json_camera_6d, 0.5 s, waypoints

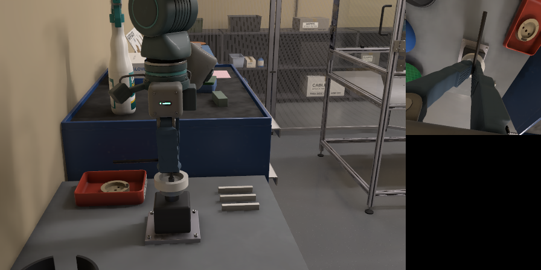R -55 52 670, 0 94 35, -5 -35 94, 4. Camera 392, 0 -94 -34
{"arm": {"position": [-0.055, 0.052, 0.670], "rotation": [-0.999, 0.021, -0.044, -0.048, -0.347, 0.937], "gripper": 0.004}}

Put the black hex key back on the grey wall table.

{"arm": {"position": [-0.044, 0.032, 0.659], "rotation": [-0.923, 0.150, -0.356, -0.385, -0.305, 0.871], "gripper": 0.000}}
